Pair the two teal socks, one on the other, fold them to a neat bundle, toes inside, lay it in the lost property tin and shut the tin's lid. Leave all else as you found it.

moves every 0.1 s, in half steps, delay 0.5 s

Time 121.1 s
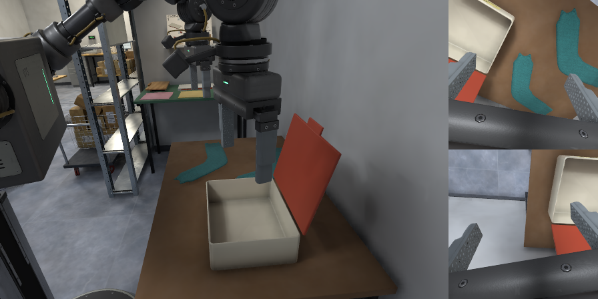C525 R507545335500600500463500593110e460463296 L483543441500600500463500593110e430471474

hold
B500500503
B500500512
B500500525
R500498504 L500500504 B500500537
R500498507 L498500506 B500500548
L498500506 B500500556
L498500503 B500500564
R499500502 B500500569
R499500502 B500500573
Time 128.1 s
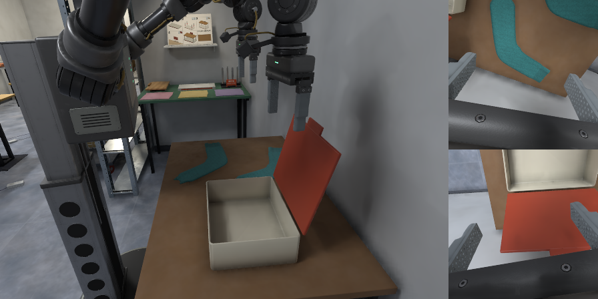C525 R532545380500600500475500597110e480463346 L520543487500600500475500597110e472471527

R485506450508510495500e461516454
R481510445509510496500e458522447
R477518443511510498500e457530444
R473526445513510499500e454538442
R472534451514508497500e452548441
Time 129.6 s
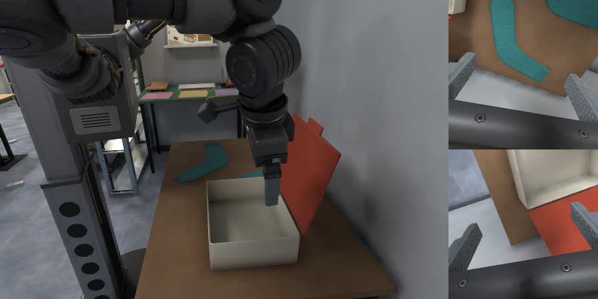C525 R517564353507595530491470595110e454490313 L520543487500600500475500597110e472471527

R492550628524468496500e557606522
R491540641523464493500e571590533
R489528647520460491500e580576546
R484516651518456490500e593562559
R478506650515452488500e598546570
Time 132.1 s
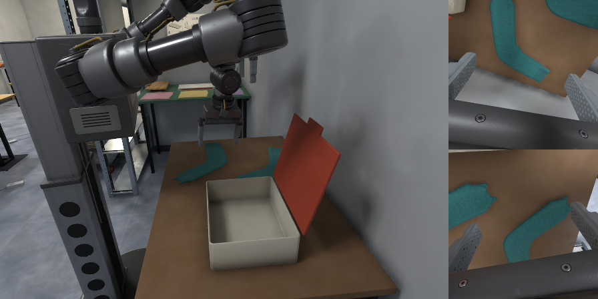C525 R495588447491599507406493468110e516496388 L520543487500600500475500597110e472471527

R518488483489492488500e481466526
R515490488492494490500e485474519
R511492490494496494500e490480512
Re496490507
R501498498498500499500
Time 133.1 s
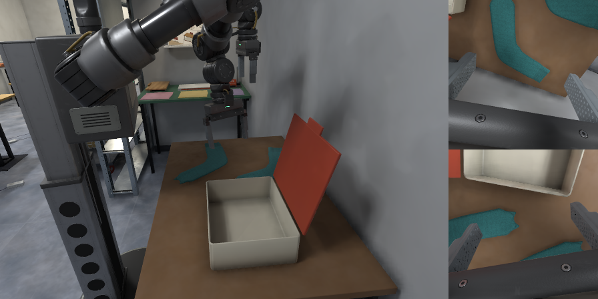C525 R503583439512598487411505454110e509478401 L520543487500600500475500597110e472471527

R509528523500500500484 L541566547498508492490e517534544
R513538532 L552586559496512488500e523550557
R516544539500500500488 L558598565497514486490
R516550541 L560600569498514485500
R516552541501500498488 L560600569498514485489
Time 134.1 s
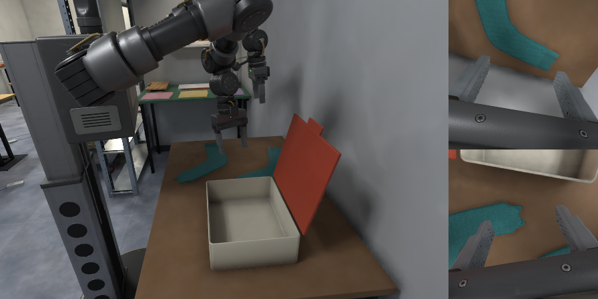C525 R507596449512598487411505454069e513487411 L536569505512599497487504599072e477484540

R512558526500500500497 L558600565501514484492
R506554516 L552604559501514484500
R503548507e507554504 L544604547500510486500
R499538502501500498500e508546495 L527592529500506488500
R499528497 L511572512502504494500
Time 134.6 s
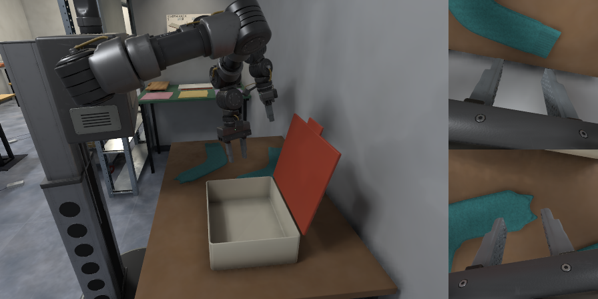C525 R511610459513598487411505454043e514501422 L551595522523597494500506600048e482504551

R498514499 L503538499
R498504499500500500497 L499514497501502498497
hold
hold
hold
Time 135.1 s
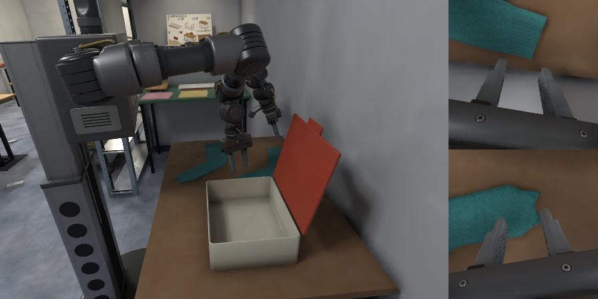C525 R512622462513598487411505454040e516514426 L561620533533594492509506599040e483525552

hold
hold
hold
R497522501 L496522500
R497546501e504550498 L496546500498498499500
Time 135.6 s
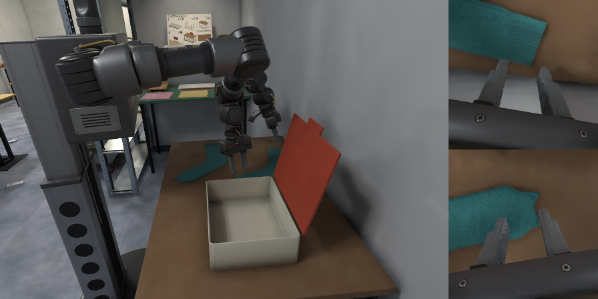C525 R512624462513598487411505454037e516516426 L561623533533594492510505599037e483529551

R496554500 L496554500
R498546499 L498544499
R498534499e500538496 L498534499
R498524499501500498500e500526496 L496526500
R498514499 L498514499
hold
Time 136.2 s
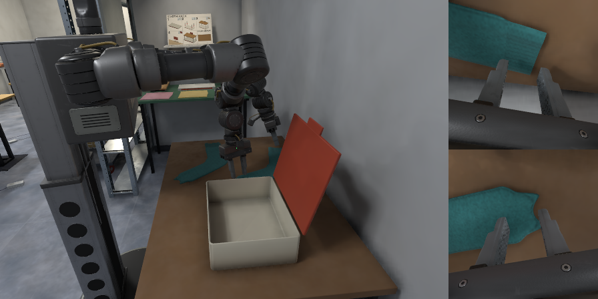C525 R512629462513598487411505454037e516520427 L560629533534594492510505599037e483533551

hold
R503506502501500503492 L499506494502500501491
R508504505501500503482 L499504490502500501482
R515504507499500502500 L500504486502500501500
R511504505498500503490 L500504488504500500490
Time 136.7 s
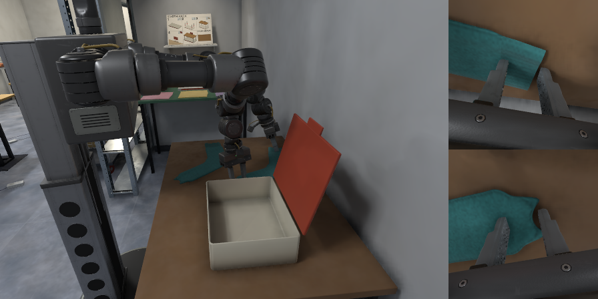C525 R512635462513598487411506454037e516528426 L560635533534594492509505599037e483539549

R511504505498500503500 L499504487504500500490
R510504506498500503495 L499504487504500500491
R511504505498500503500 L498504489
R511504505498502503500 L499504487503500499495
hold
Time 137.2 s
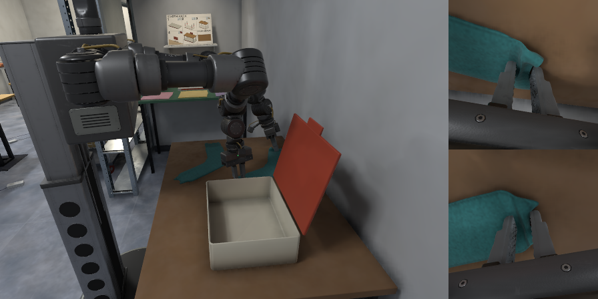C525 R513635462512598486411504454012e516528426 L560635531534594493509504599017e483539548

L499504494502500501500
R502504501 L499504497
hold
hold
hold
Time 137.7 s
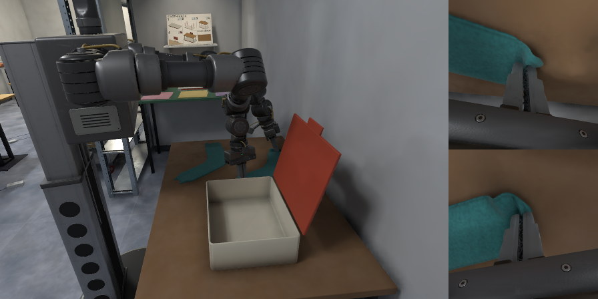C525 R516635464509598485411501454002e515528428 L560635529535594496509501600004e484538546

R496484502 L494484501
R489460502 L489460502
R482432505 L482432505
R475418506 L474418507
R469412508502498501500 L467412510499498502500e488422549
R464420508501496503500 L459418512500498504500
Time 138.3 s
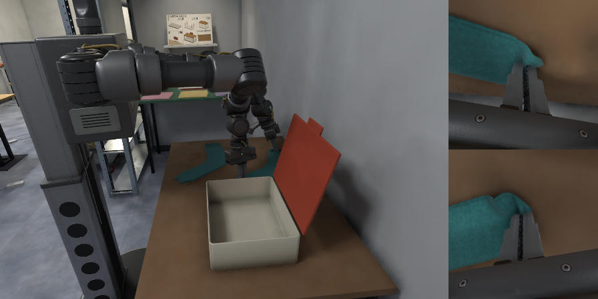C525 R516635464509598485411501454002e515528428 L560635528535594497509500600004e484538546

R457434508502494504500 L441434515499494509500
R445452508502492504500e493458503 L423452517499492513500
R436474507504488505500 L408474522496488517500
R434494507506486506500 L400494524497486519500e471478550
R432506506507486507500 L395506523497486519500e473488547
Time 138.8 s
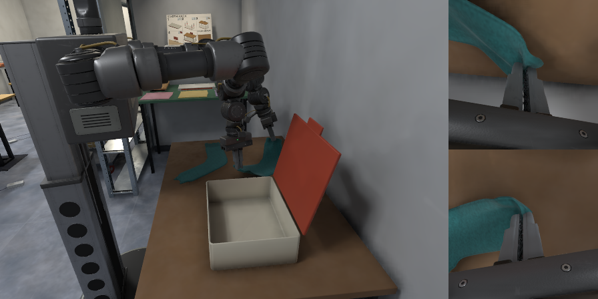C525 R511619465509599485411501454002e516517427 L555619530535594497509500600004e482524556

R433510505507486507500 L395510523499486521500e472490544
R433510505507486507500 L395512523499484521500e471494541
R432508506508484505500 L394512525500484522500
R432506506508484505500 L395510523500484522500
R435508506508486505500 L401510522500486519500
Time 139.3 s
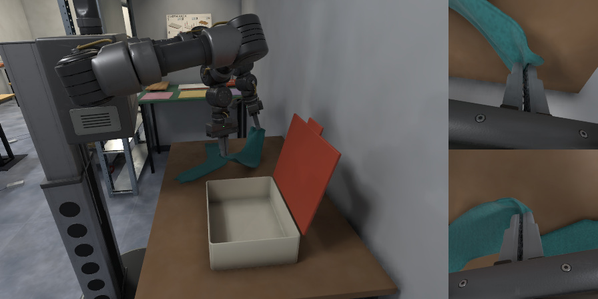C525 R495609467506599490416500446002e514509428 L533608535524597498499502600004e473512572

R448508503506490506500 L420508518499488516500
R463504502505492503500 L439506513501490513500
R481502500 L468504506
R494502498500498500500
L497500501499500502500
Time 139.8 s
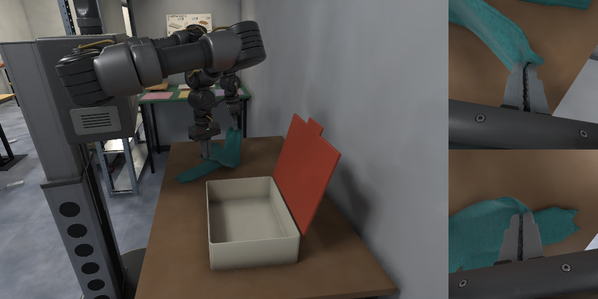C525 R478611469502600498424500435002e513513432 L507611541507600500486501599004e466512582

R500500500 L500500500
hold
hold
hold
hold
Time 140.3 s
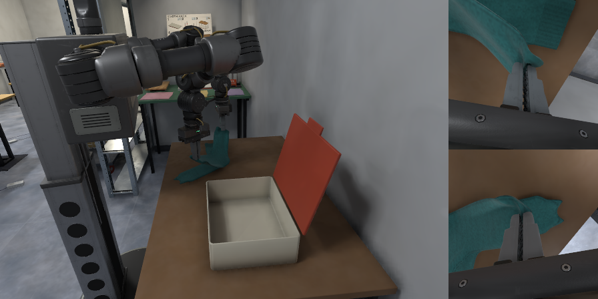C525 R472612469500600501427501432002e513515434 L496612543501600500481500598004e464512585

R491514504 L491514504e500504500
R480532506 L479532508
R470546510 L469546511
R465550513 L466552512e484556521
R464554512 L465554513
R465552511 L465554511
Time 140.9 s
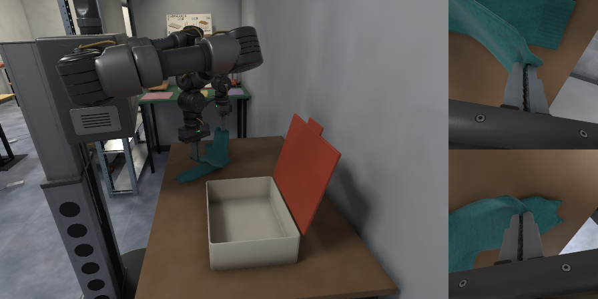C525 R472612469500600500427500432002e513515434 L496612543500600500481501598004e463512585

R471542508 L473542509
R479530508 L480532506
R483524504 L482524505
R485522502500498500514e489516514 L484522506502500501513
R485514498 L488514511
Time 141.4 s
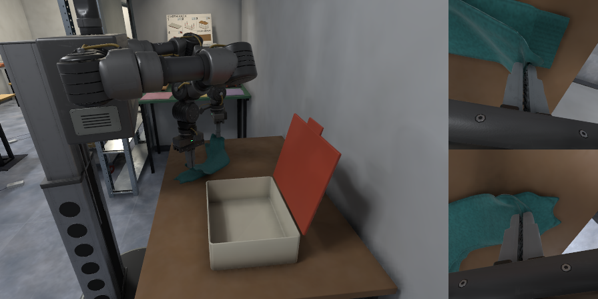C525 R464624472500600500427500432002e508528444 L489624546500600500481500598004e460524590

R485506493500500500531 L493506515500500500530
R484500488 L495500518
R484498485500500500523 L497498519500500500523
R484500485 L496498521
R485498486 L497498519
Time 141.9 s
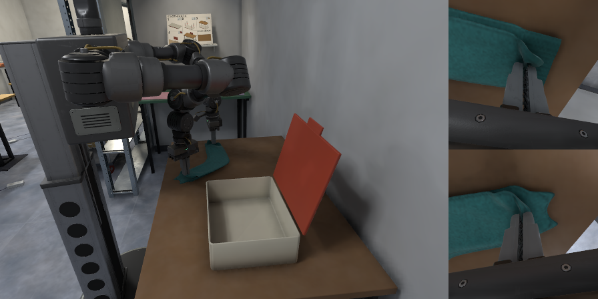C525 R459632473500600500427500431005e505534448 L484632548500600500481500598005e458528591

R492486490 L497484512
R498472496 L499468509
R503472502503500499500 L495456518496500500500
R506482506505500496500 L493452533494500498500
R508492510506500494503 L492450547491500499500
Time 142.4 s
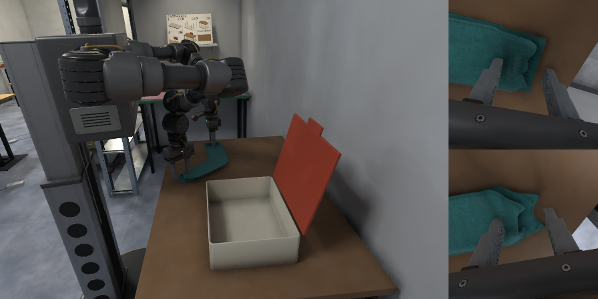C525 R455632470500600500427500431049e504535449 L483632552500600500481500598050e455528594

R508496510504500493500 L491452551491500499500
R507498507503500495500 L491462544
R507498504502500497500 L493472529496500500500
L499484513
R503500499501500498500
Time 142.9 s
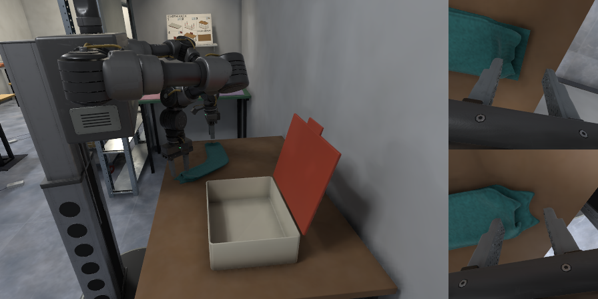C525 R455627470501600502427502431049e505531449 L482624557500600498481502598050e449523599

hold
hold
hold
R498518499
R499534497502502501500
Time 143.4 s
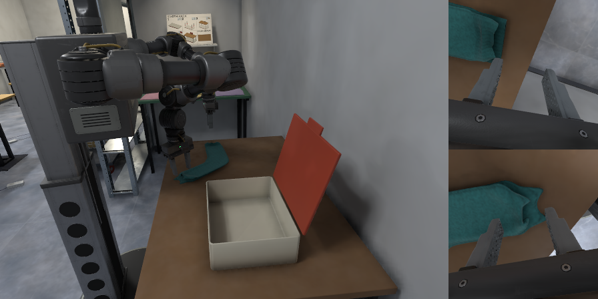C525 R457627472505600504427507431052e504530450 L480615566501600492481508598050e438518606

R501538498 L500500500
R501532498
R501526498
R500520500500500500486
R502510504499500502500
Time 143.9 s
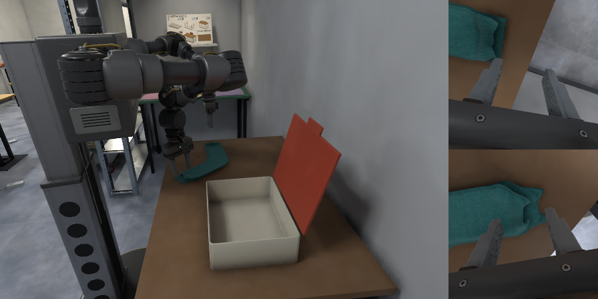C525 R457629471505600505427507432052e504533450 L480616567501600492481508598050e438518606

R508504510498500503474
R512504510497500505500
R511504509495500504490
R512504510495500504490
R512504510497500505492
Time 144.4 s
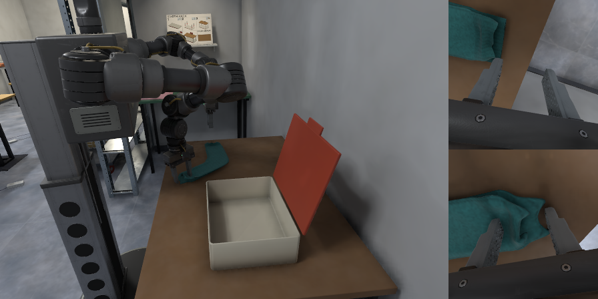C525 R457635471505600505427507432052e504538448 L480616567501600493481508598050e438518606

R514504511497500505492
R512504510e504492498
R509504508498500503500 Le500494500
R505504503
hold
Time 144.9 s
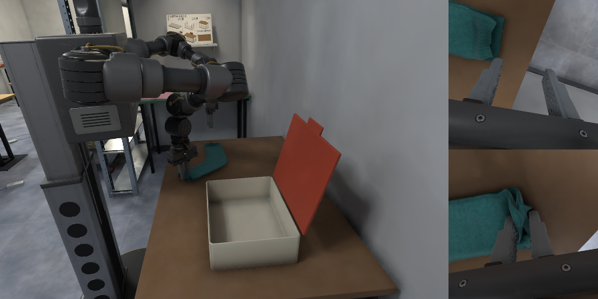C525 R459635474502600502427503432010e506537446 L480616567501600493481508598050e438518606

hold
L500500500
hold
R504494505501498498500
R508474514503494499500
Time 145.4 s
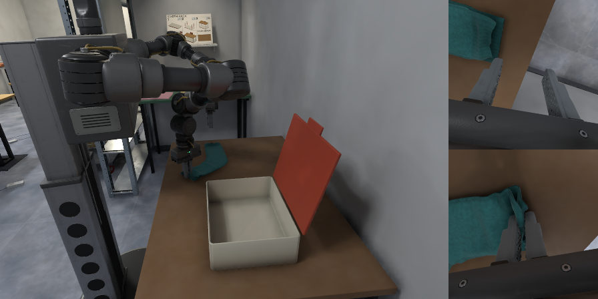C525 R461635476499600500427500432007e506536446 L480616567501600492481508598050e438517606

R513454527506488502495
R520442539509482501500
R527440550512476500500
R532444561514472500500
R535450568517470499500
R536456570519468500500
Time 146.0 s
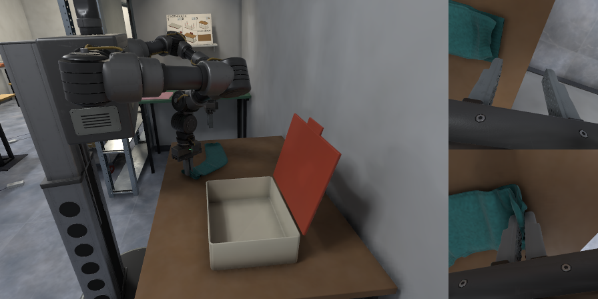C525 R463630478499600502430501429006e507532446 L480616567501600492481508598050e438517606

R535468568519468500500e505476489
R536478566518468497500
R531492563519468496500
R531502560520468494500
R530512557520468494500
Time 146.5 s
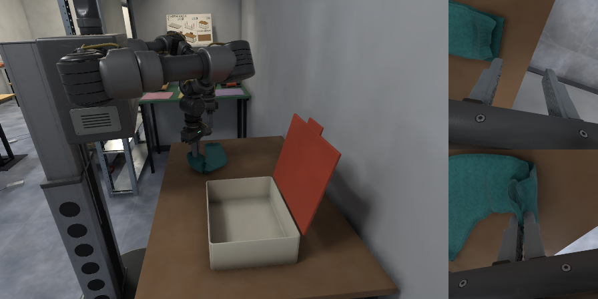C525 R471617494497599515449511415005e509522442 L480616567501600492481508598050e438517606

R529520554520468494500
R528526553519470493500
R528532553520472491500
R524534548517478492500
R519534538510486495500
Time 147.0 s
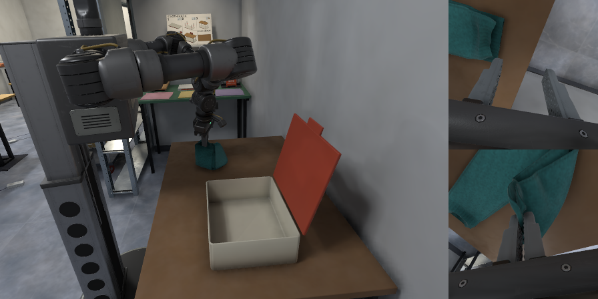C525 R478615508495596528472525407004e510521441 L480615567501600492481508598050e438517606

R513534527507492497500
R511536524
R511538519e485524519
R509536520
R508526514501500498510
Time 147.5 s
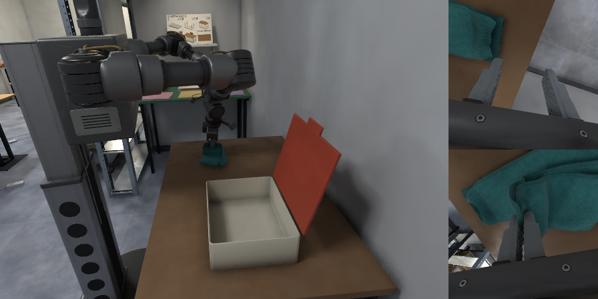C525 R486623522492591540496540409004e509530442 L480616567501600493481508598050e438517606

R503510507
R502494501500500500525
R501490498
R502482497
R501468491
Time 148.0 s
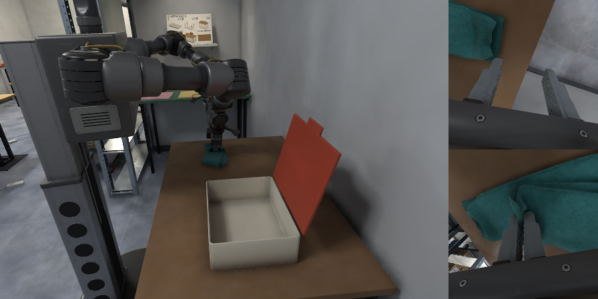C525 R488632527492591542498542409004e506537446 L480616567501600492481508598050e438517606

R502450485
R502436478498500499500
R501432461494502498508
R498442440488504500500
R494462413481508500520e515444469
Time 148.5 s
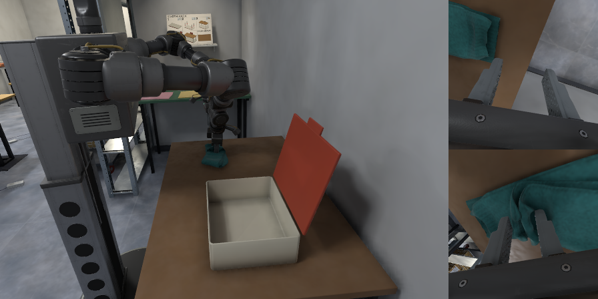C525 R489628527492591542498542409029e507534445 L480616567501600492481508598050e438517606

R489486391474512500500e511454476
R485502379467514500517e507464478 L502506489
R485508374465516499500e505474484 L506518473
R485512374466516497510e504482486 L509532456
R489506384469514497500e502478489 L516538441501500498500
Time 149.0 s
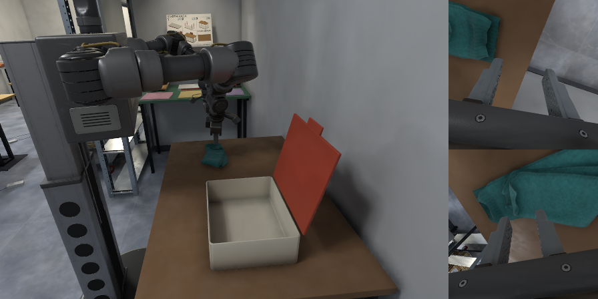C525 R489614517493593537496537407038e510523440 L480616567501600492481508598050e438517606

R489510398473512497504 L514546438
R493506429479508499500 L511538445
R495502459487504499500 L508526462
L503512481
hold
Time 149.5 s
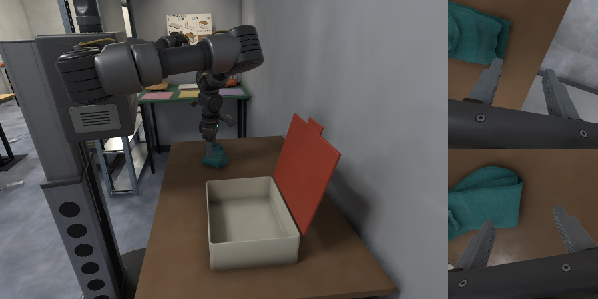C525 R485615484498600510483509402072e513513433 L482621559501600493481507598050e445521602

hold
hold
hold
hold
L502516494
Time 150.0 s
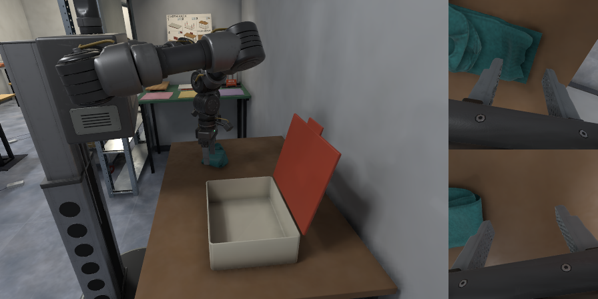C525 R484615475500600500479500402076e513512432 L483627551501600493481507598050e452525597

L501532487
L501536484
L500532488
L500526493
L500520496500500500489
L500512493502500501500
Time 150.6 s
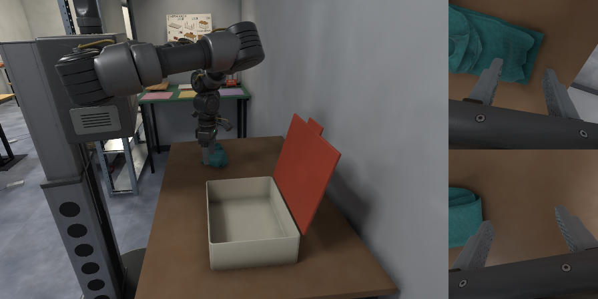C525 R484615475500600500480500402076e513512433 L484629550502600493481507598050e452526597

L501504487504500500478
L502504485e523496479
L502504485506500502486e523498479
R500500500 L502504485506500502500e523498479
L501504487506500502493
